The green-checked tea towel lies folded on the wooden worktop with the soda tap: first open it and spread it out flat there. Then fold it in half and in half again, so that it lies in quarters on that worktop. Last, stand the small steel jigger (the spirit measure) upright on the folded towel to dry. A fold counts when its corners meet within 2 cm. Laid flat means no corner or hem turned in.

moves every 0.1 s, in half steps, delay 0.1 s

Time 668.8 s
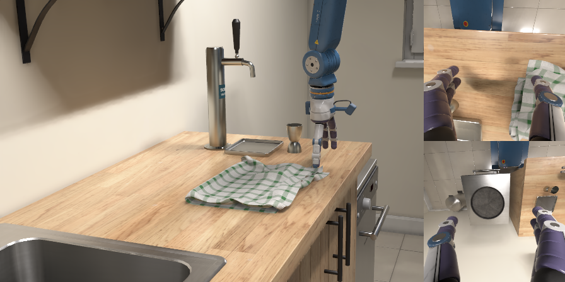C513 R593499740500600499458499409126t500425646i512574647m488574647e672431703 L566595617504600507459508409126t500575645i512431647m488431647e585459590

L469482482497456501500
L462492484494440501500
L456498487494430501500
L455500489496424499500
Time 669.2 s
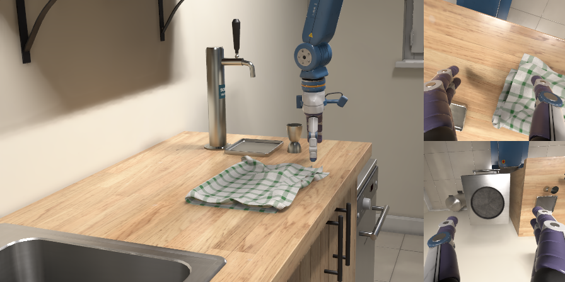C513 R593499740500600499458499409126t500425646i512574647m488574647e672431703 L559591616502600507486507401126t500575645i512431647m488431647e586458586

L455500489496422499500
L455500489493424500500
L455500491493424500500
L454500493496426499500
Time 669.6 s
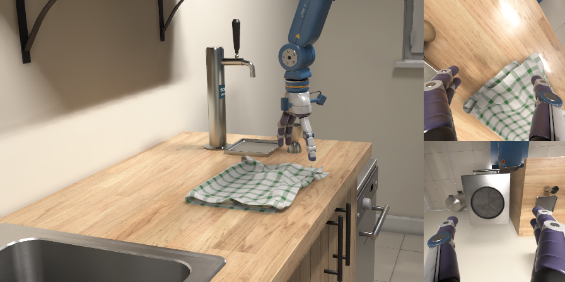C513 R593499740500600499458499409126t500425646i512574647m488574647e672431703 L548591615500600504541503409126t500575645i512431647m488431647e584460588

L454498493497426501500
L461500493497436501500
L471500493497450501500
L484498494497470501500
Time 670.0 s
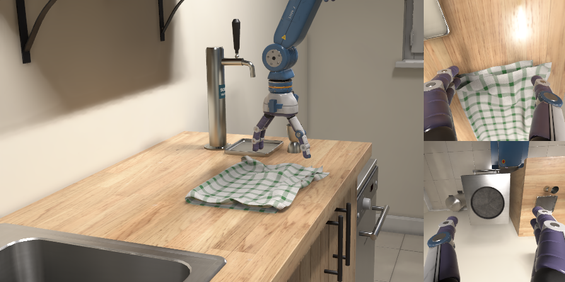C513 R593499740500600499458499409126t500425646i512574647m488574647e672431703 L538591615500600502581501441126t500575645i512431647m488431647e582464591

hold
hold
L504498493
hold
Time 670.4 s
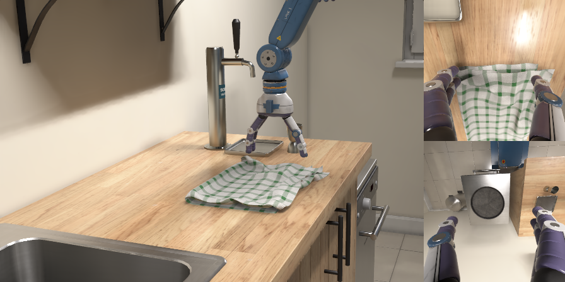C513 R593499740500600499458499409126t500425646i512574647m488574647e672431703 L535591615500600501588500452126t500575645i512431647m488431647e581465592

hold
L504498491
hold
hold
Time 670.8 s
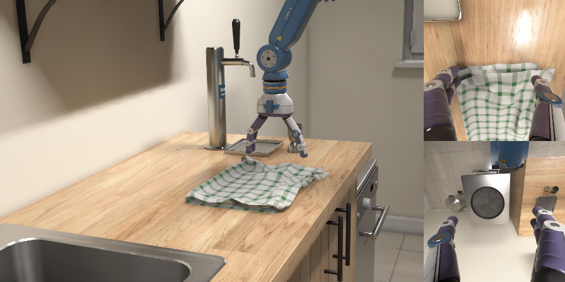C513 R593499740500600499458499409126t500425646i512574647m488574647e672431703 L535592615500600501588501452126t500575645i512431647m488431647e581465591

L504498493
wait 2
Lt500495500i500492498m500509501
Li500488496m500517504
Li500489496m500517503
Li500490496m500517502
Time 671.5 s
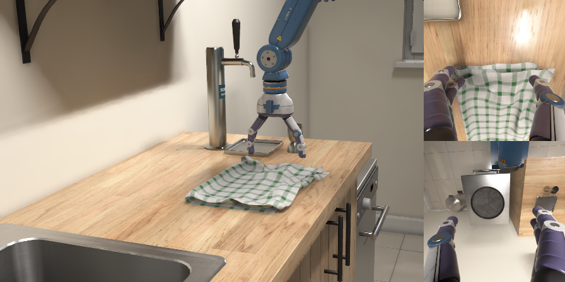C513 R593499740500600499458499409126t500425646i512574647m488574647e672431703 L535592615500600501588501452121t500571646i512423644m488442649e581465591

Li500492497m500517501
Li500493497m500517500
Li500495497m500517499
Li500497498m500517498
